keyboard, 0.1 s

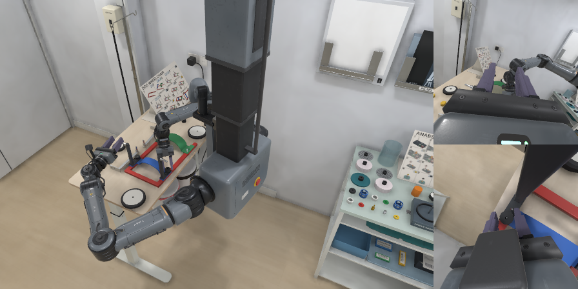R -285 1290 1275, 11 87 -49, -98 0 -22, 37. L -483 984 1160, 34 -13 93, 92 -16 -36, 43. Base. Camera 2228, 0 66 75, 100 1 0

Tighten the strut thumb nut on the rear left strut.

R> r1 q8 x13
